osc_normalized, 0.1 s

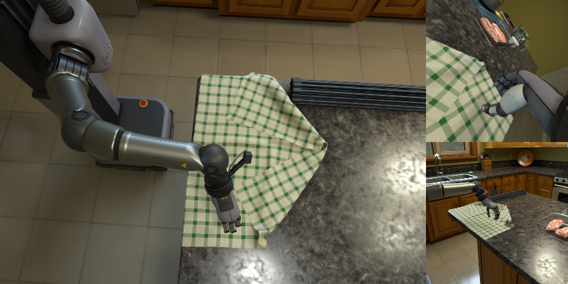R 558 -501 983, 4 -1 -100, 36 -93 3, 43, tips 12 11 105, 17 67 105, 3 68 105, -10 68 102. Camera 519 -581 1767, -2 32 -95, 100 7 0

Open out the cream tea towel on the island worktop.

[-0.001, -0.025, -0.053, -0.001, -0.006, -0.056, -0.09, 0.000, 0.000, 0.000, 0.000, 0.000, 0.000, 0.000, 0.000, 0.000, 0.000, 0.000, 0.000]
